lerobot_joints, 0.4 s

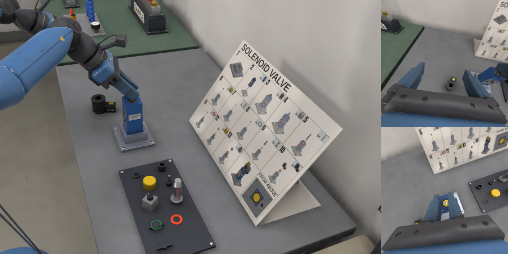R joints -49 19 74 -37 -74 -113, 533 104 165, 64 -15 -75, -24 -97 0, 21. L joints 22 -23 121 18 -46 152, 456 310 218, 81 8 -58, 4 -100 -8, 94. Torso joints 845. Base. Camera 284 -674 709, 38 68 -63, 90 -44 7
{"right_j1.pos": -48.7, "right_j2.pos": 18.7, "right_j3.pos": 73.6, "right_j4.pos": -37.1, "right_j5.pos": -74.1, "right_j6.pos": -112.9, "right_grip.pos": 23, "left_j1.pos": 21.6, "left_j2.pos": -23.4, "left_j3.pos": 121.2, "left_j4.pos": 18.4, "left_j5.pos": -45.8, "left_j6.pos": 152.0, "left_grip.pos": 100, "t1.pos": 845.0, "forward.pos": 0.0, "left.pos": 0.0, "turn_left.pos": 0.0}

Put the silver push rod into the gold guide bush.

{"right_j1.pos": -44.1, "right_j2.pos": 13.4, "right_j3.pos": 82.1, "right_j4.pos": -35.2, "right_j5.pos": -74.0, "right_j6.pos": -118.7, "right_grip.pos": 23, "left_j1.pos": 21.5, "left_j2.pos": -23.4, "left_j3.pos": 121.2, "left_j4.pos": 18.3, "left_j5.pos": -45.8, "left_j6.pos": 152.2, "left_grip.pos": 100, "t1.pos": 845.0, "forward.pos": 0.1, "left.pos": 0.1, "turn_left.pos": 0.0}
